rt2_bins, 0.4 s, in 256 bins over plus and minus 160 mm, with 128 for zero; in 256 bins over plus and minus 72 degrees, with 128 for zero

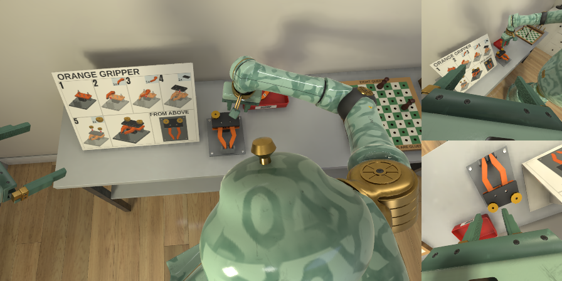R 467 -224 144, 8 0 -100, 56 83 5, 44. L 423 267 466, 27 -77 -57, -96 -24 -13, 110. Base. Camera 97 67 993, 34 -17 -93, -47 -88 -1

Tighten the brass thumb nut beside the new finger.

0 100 127 144 109 105 185 153 128 128 128 128 128 128 0 128 128 128
